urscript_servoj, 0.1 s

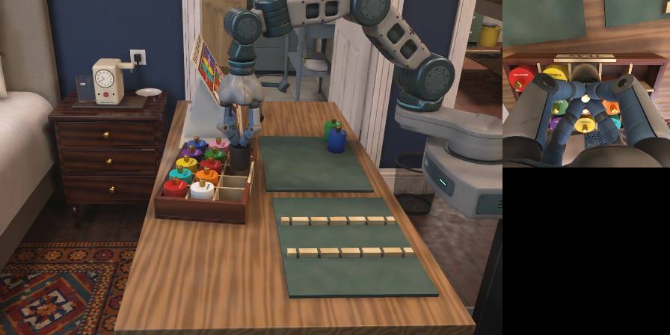R joints 42 -57 40 66 0 74 -22, 650 14 139, 0 0 -100, 79 61 1, 9, tips 0 -15 155, 13 0 154, 0 13 154, -15 0 154. Torso joints 596. Base. Camera 684 1111 585, -5 -90 -43, -100 4 2
servoj([0.7351, -0.9952, 0.7008, 1.1465, -0.0067, 1.2892, -0.3860])
rq_move(241)
set_thumb([0.000, -0.015, 0.155])
set_index([0.013, 0.000, 0.154])
set_middle([0.000, 0.013, 0.154])
set_ring([-0.015, 0.000, 0.154])
set_torso([0.596])
set_base([0.000, 0.000, 0.0000])

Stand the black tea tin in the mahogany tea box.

servoj([0.7164, -0.9683, 0.7210, 1.1184, 0.0020, 1.2910, -0.4022])
rq_move(255)
set_thumb([0.000, -0.009, 0.151])
set_index([0.002, 0.000, 0.148])
set_middle([0.000, 0.002, 0.148])
set_ring([-0.003, 0.000, 0.148])
set_base([0.000, 0.000, 0.0001])
